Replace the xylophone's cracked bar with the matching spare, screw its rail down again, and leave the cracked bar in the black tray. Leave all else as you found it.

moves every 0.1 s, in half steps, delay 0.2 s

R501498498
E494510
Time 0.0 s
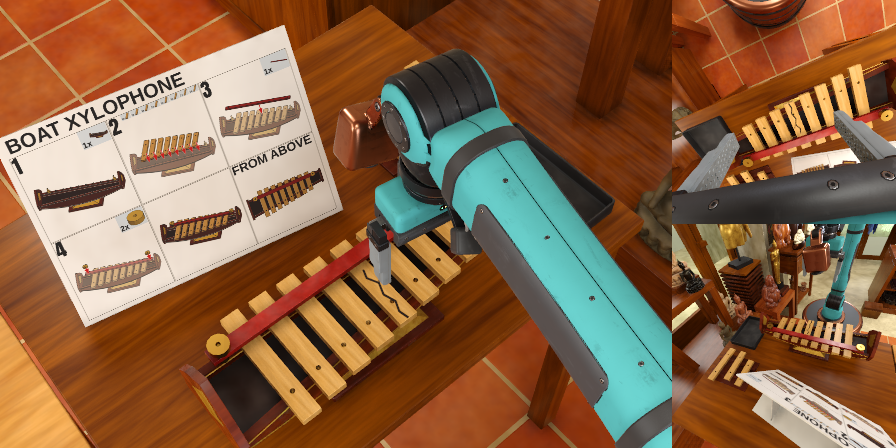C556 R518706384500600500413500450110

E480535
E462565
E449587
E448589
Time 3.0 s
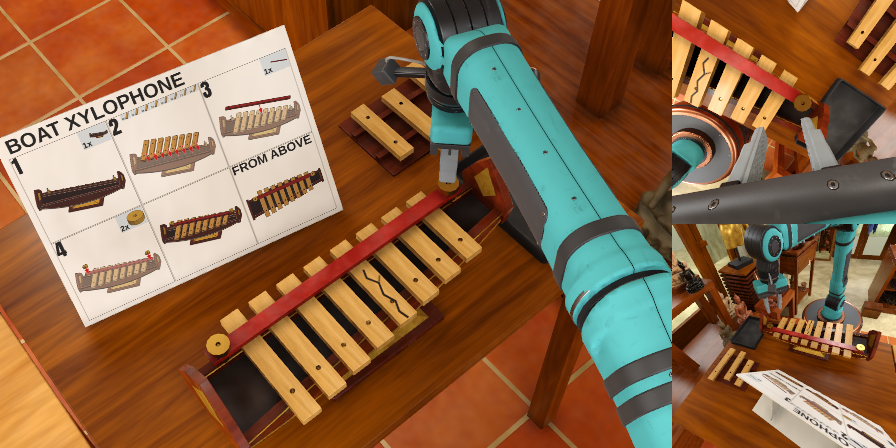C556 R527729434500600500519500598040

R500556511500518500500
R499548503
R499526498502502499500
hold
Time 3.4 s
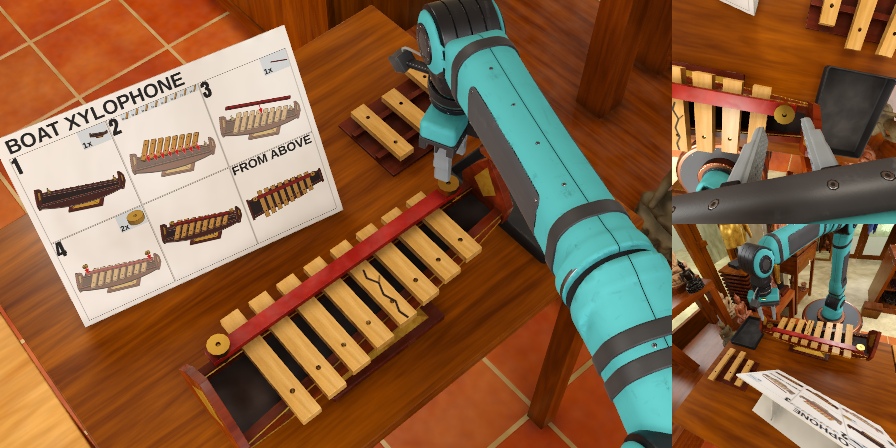C556 R528739440500600499547500589040

hold
hold
hold
hold
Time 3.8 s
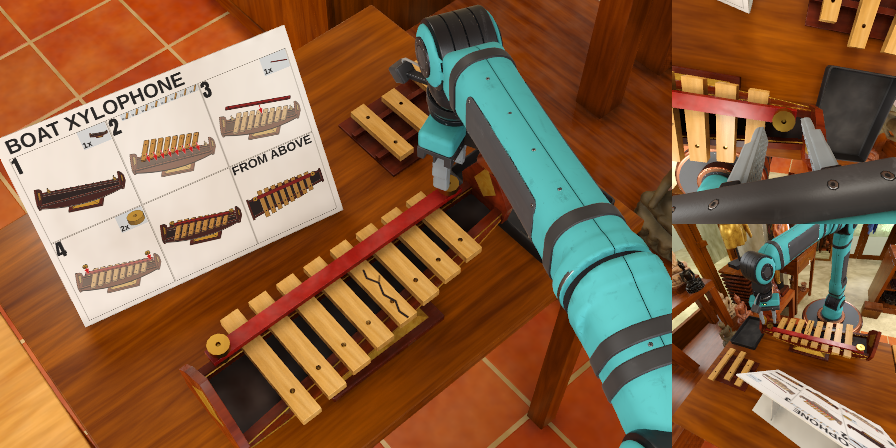C556 R528743440500600500547500588040

R500496496
R500494496
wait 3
R499512498
R502526499498502501500
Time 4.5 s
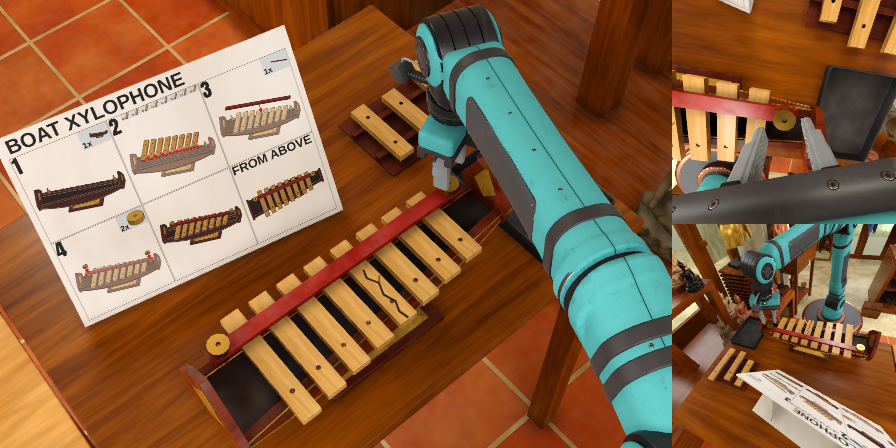C556 R528743440500600500547500588040

R502534499
R502530499
R500526496
R501522497
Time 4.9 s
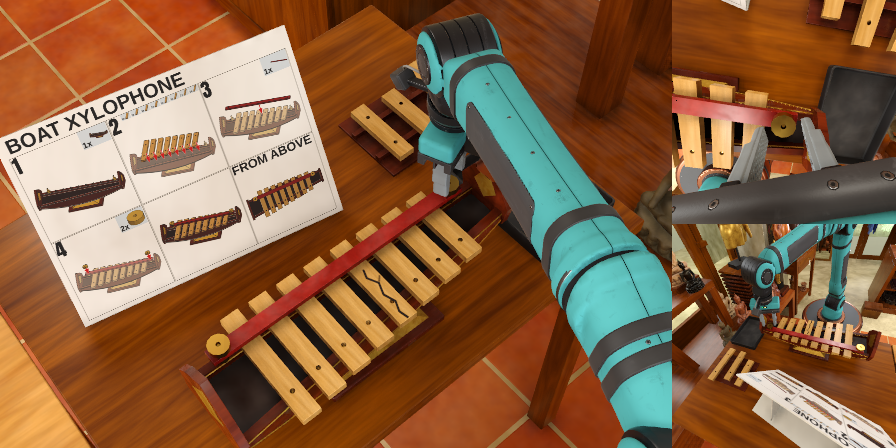C556 R528747440500600499548501588040

R501514497
R501504497500500500484
hold
hold
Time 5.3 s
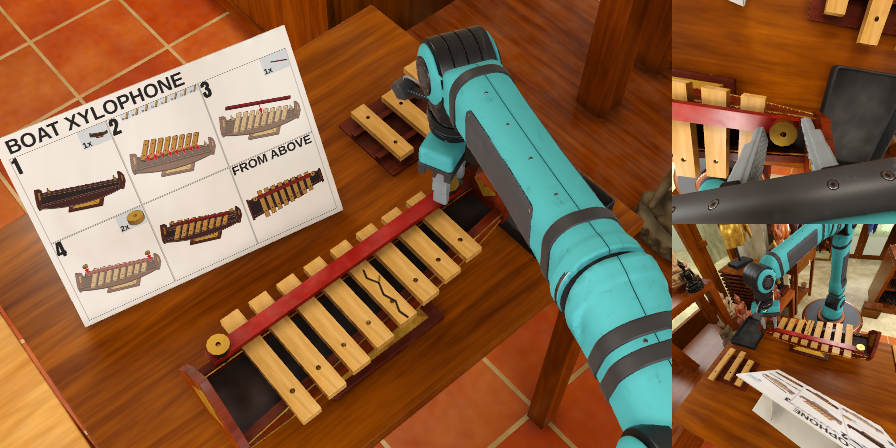C556 R529751440500600499548501588040

hold
R499498498501492502500
R499498498501454502495
R499498498501410502500
R499498498502378499500
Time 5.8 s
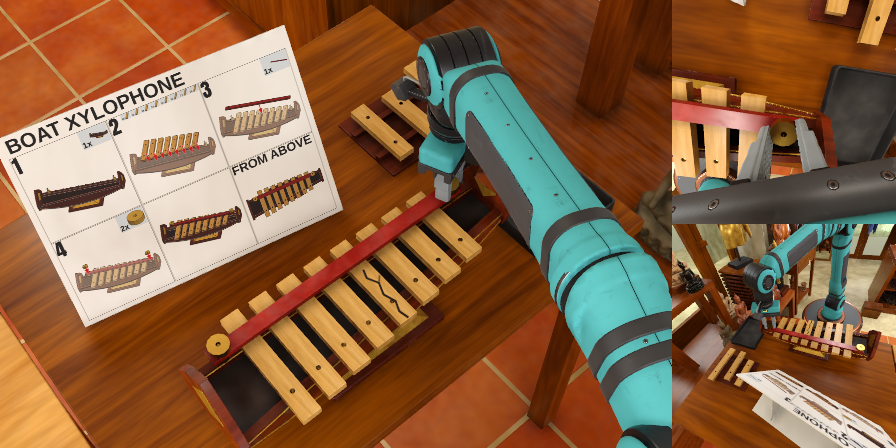C556 R529751440500600499547501588027

R498498499502370500500
R498498498502368500500
R498498498502368500500
R499498497502368501500
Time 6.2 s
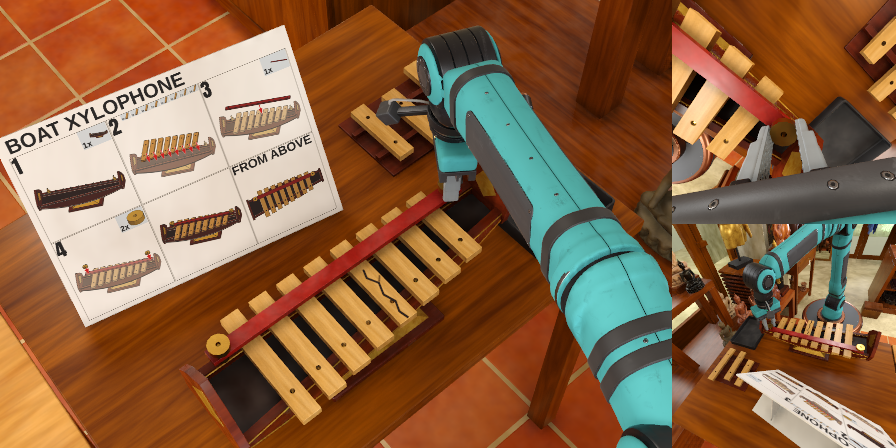C556 R528751440500600499484501599027

R498498496502370501500
R499498496501370501500
R499498496501368502500
R500498496501368502500
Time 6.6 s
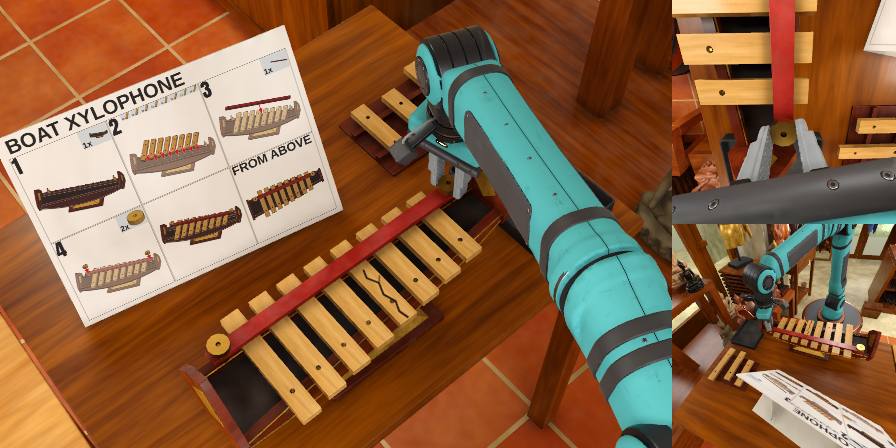C556 R528751440501600500416501554027

R499498496500368502500
R500498496500368502500
R501498496499368502500
R500498496499370502500
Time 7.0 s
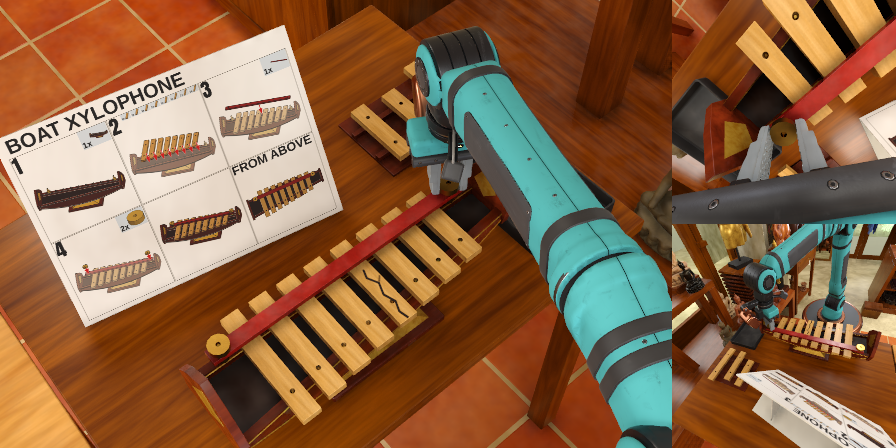C556 R528751440500600500403500474027

R501498496499370502500
R502498496500368500500
R501498497500368500500
R501498498500368500500
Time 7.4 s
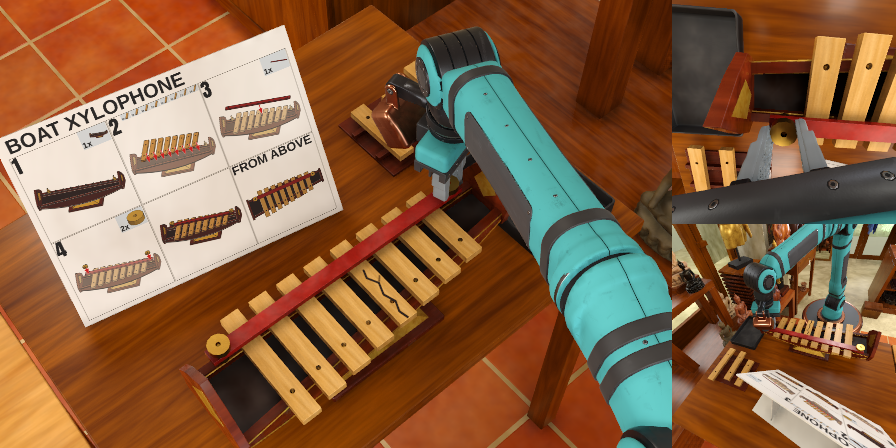C556 R528751440500600500454500411027

R500498498500370500500
R500498498500368500500
R501498498500368500500
R501496498500368500500
